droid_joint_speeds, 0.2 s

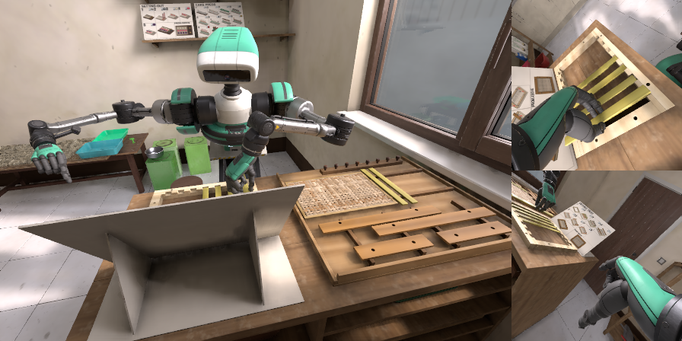R joints 114 115 -91 86 151 -70 -77, 413 -556 112, 38 30 -88, 69 54 48, 72, tips 15 -12 123, 15 105 124, 6 44 74, -10 40 66, -21 39 60. L joints 100 33 -70 102 92 -84 -17, 501 20 68, -1 24 -97, -9 97 24, 15, tips 15 -31 124, 24 -61 125, 6 -61 125, -10 -43 56, -22 -42 51. Torso joints 107. Base. Camera 1102 19 476, -87 5 -49, 9 100 -4

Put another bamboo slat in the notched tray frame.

[0.00, 0.01, 0.02, 0.00, 0.00, -0.01, 0.01, 0.25, 0.000, 0.000, 0.000, 0.000, 0.000, 0.000, 0.000, 0.000, 0.000, 0.000, 0.000, 0.000, 0.000, 0.000, 0.000, 0.23, -0.78, -0.22, -0.55, -0.14, 0.03, 0.26, 1.00, 0.000, 0.000, 0.000, 0.000, 0.000, 0.000, 0.000, 0.000, 0.000, 0.000, 0.000, 0.000, 0.000, 0.000, 0.000, -0.004, 0.000, 0.000, 0.00]
